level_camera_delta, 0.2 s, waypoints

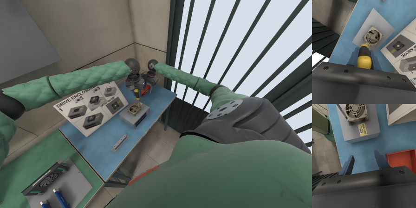R -71 611 653, -25 91 -34, -81 0 58, 60. L -128 514 509, 0 100 0, -97 0 22, 29. Base. Head -38 50. Camera 774, 0 77 64, 100 0 0

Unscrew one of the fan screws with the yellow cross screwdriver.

R500500500 L499506501500500500471 B500500500
